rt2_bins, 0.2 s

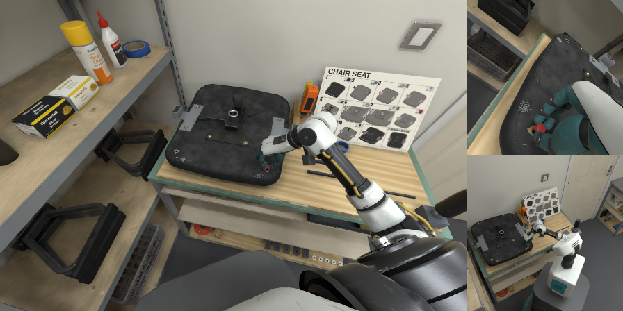R 410 -285 122, 2 1 -100, 56 83 2, 7, tips 15 36 124, 24 58 126, 6 58 125, -10 42 56, -22 41 51. Base. Head -20 50. Camera 72 -31 677, 59 -22 -78, -34 -94 0

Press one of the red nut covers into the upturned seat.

0 128 128 127 128 128 128 255 128 128 128 128 128 128 128 128 128 128 128 128 128 128 128 128 128 128 128 128
